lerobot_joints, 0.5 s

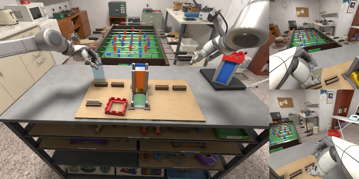R joints 107 84 -89 114 -108 65 -64, 632 -249 248, 38 43 -82, 73 -69 -3, 38, tips 14 24 134, 26 78 135, 7 78 135, -11 43 72. L joints 85 67 -85 77 -62 35 -154, 755 202 158, -2 -55 -83, -100 3 0, 29, tips 15 -28 134, 25 -73 136, 7 -74 135, -11 -43 71. Torso joints 656. Camera 142 0 486, 78 0 -63, 0 -100 0
{"right_j1.pos": 107.2, "right_j2.pos": 83.6, "right_j3.pos": -88.5, "right_j4.pos": 113.7, "right_j5.pos": -108.0, "right_j6.pos": 64.7, "right_j7.pos": -63.9, "right_grip.pos": 37, "right_thumb_x.pos": 14.1, "right_thumb_y.pos": 23.7, "right_thumb_z.pos": 134.3, "right_index_x.pos": 25.7, "right_index_y.pos": 77.7, "right_index_z.pos": 135.3, "right_middle_x.pos": 6.7, "right_middle_y.pos": 78.1, "right_middle_z.pos": 134.9, "right_ring_x.pos": -10.9, "right_ring_y.pos": 43.4, "right_ring_z.pos": 71.8, "left_j1.pos": 84.6, "left_j2.pos": 67.3, "left_j3.pos": -85.3, "left_j4.pos": 76.7, "left_j5.pos": -61.8, "left_j6.pos": 35.4, "left_j7.pos": -154.2, "left_grip.pos": 28, "left_thumb_x.pos": 14.9, "left_thumb_y.pos": -28.3, "left_thumb_z.pos": 134.2, "left_index_x.pos": 25.2, "left_index_y.pos": -73.4, "left_index_z.pos": 135.7, "left_middle_x.pos": 6.6, "left_middle_y.pos": -73.6, "left_middle_z.pos": 135.3, "left_ring_x.pos": -10.9, "left_ring_y.pos": -43.5, "left_ring_z.pos": 71.2, "t1.pos": 655.8}

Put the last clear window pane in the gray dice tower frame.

{"right_j1.pos": 107.2, "right_j2.pos": 83.6, "right_j3.pos": -88.5, "right_j4.pos": 113.7, "right_j5.pos": -108.0, "right_j6.pos": 64.7, "right_j7.pos": -63.9, "right_grip.pos": 37, "right_thumb_x.pos": 14.5, "right_thumb_y.pos": 24.5, "right_thumb_z.pos": 134.3, "right_index_x.pos": 25.2, "right_index_y.pos": 78.3, "right_index_z.pos": 135.4, "right_middle_x.pos": 6.7, "right_middle_y.pos": 78.7, "right_middle_z.pos": 135.0, "right_ring_x.pos": -10.9, "right_ring_y.pos": 43.4, "right_ring_z.pos": 71.9, "left_j1.pos": 84.6, "left_j2.pos": 67.3, "left_j3.pos": -85.3, "left_j4.pos": 76.6, "left_j5.pos": -61.7, "left_j6.pos": 35.5, "left_j7.pos": -154.2, "left_grip.pos": 0, "left_thumb_x.pos": 18.5, "left_thumb_y.pos": -51.0, "left_thumb_z.pos": 131.0, "left_index_x.pos": 24.5, "left_index_y.pos": -57.3, "left_index_z.pos": 132.0, "left_middle_x.pos": 6.1, "left_middle_y.pos": -58.0, "left_middle_z.pos": 130.6, "left_ring_x.pos": -10.9, "left_ring_y.pos": -43.5, "left_ring_z.pos": 71.3, "t1.pos": 655.8}
